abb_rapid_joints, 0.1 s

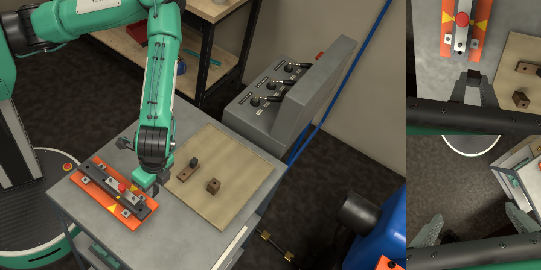R joints 99 28 -76 119 106 -101 94, 424 -55 263, 0 0 -100, 0 100 0, 110. L joints -49 132 31 97 115 -64 55, 591 397 129, -1 1 -100, -43 90 1, 23. Torso joints 631. Camera 1059 205 990, -52 36 -77, 45 88 11
T_ROB_R: MoveAbsJ [99.4,27.6,-76.5,119.4,106.2,-101.3,94.4], vmax, fine, tool0;
T_ROB_R: g_MoveTo 110.0;
T_ROB_L: MoveAbsJ [-48.8,131.7,30.8,97.5,115.0,-63.7,54.7], vmax, fine, tool0;
T_ROB_L: g_MoveTo 22.6;
Set_torso [631.0];

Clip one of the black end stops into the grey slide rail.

T_ROB_R: MoveAbsJ [99.4,27.6,-76.4,119.4,106.2,-101.3,94.5], vmax, fine, tool0;
T_ROB_L: MoveAbsJ [-52.4,135.4,32.4,96.4,115.7,-61.1,57.0], vmax, fine, tool0;
T_ROB_L: g_MoveTo 0.0;
